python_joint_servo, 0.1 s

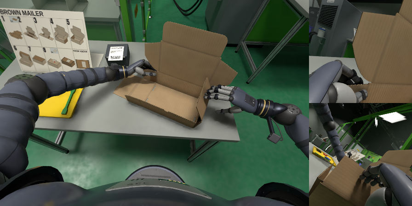R joints -12 57 -4 111 136 -49 -87, 413 -210 911, 26 67 -70, 26 65 71, 84, tips 15 -3 125, 21 96 125, 4 96 125, -13 96 121, -27 96 106. L joints 66 32 -102 62 21 41 109, 604 36 864, -22 -89 -39, -87 36 -33, 0, tips 17 -46 122, 20 -59 125, 3 -52 125, -12 -47 120, -27 -53 110. Torso joints 679. Camera 117 4 1375, 53 3 -85, 6 -100 0
right.servo_j([-0.202, 0.997, -0.066, 1.941, 2.380, -0.851, -1.515])
right.gripper.move(0.084)
right.move_thumb(0.015, -0.003, 0.125)
right.move_index(0.021, 0.096, 0.125)
right.move_middle(0.004, 0.096, 0.125)
right.move_ring(-0.013, 0.096, 0.121)
right.move_little(-0.027, 0.096, 0.106)
left.servo_j([1.147, 0.561, -1.774, 1.083, 0.368, 0.710, 1.899])
left.gripper.move(0.000)
left.move_thumb(0.017, -0.046, 0.122)
left.move_index(0.020, -0.059, 0.125)
left.move_middle(0.003, -0.052, 0.125)
left.move_ring(-0.012, -0.047, 0.120)
left.move_little(-0.027, -0.053, 0.110)
torso.move(0.679)

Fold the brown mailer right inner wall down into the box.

right.servo_j([-0.164, 0.991, -0.098, 1.956, 2.362, -0.826, -1.483])
right.gripper.move(0.087)
right.move_thumb(0.015, -0.004, 0.125)
right.move_index(0.021, 0.097, 0.125)
right.move_middle(0.004, 0.099, 0.125)
right.move_ring(-0.013, 0.098, 0.121)
right.move_little(-0.027, 0.098, 0.106)
left.servo_j([1.142, 0.557, -1.783, 1.076, 0.364, 0.709, 1.903])
left.move_thumb(0.012, -0.074, 0.105)
left.move_index(0.020, -0.035, 0.113)
left.move_middle(0.005, -0.037, 0.117)
left.move_ring(-0.012, -0.045, 0.119)
